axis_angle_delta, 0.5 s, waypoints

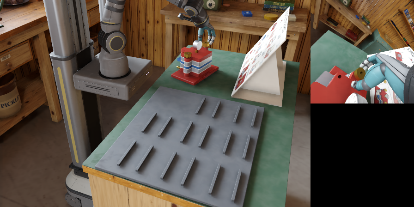R 436 170 126, -1 -1 -100, 46 89 -1, 43, tips 13 12 104, 18 68 105, 4 67 105. Base. Camera 728 -1112 657, -32 77 -55, 92 38 -1

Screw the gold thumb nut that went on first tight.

position: 0.1 0.2 0.1; rotation: 0.01 -0.01 1.00 52.9; gripper: 4.4; thumb: 0.0 0.0 0.0; index: 0.0 0.0 0.0; middle: 0.0 0.0 0.0
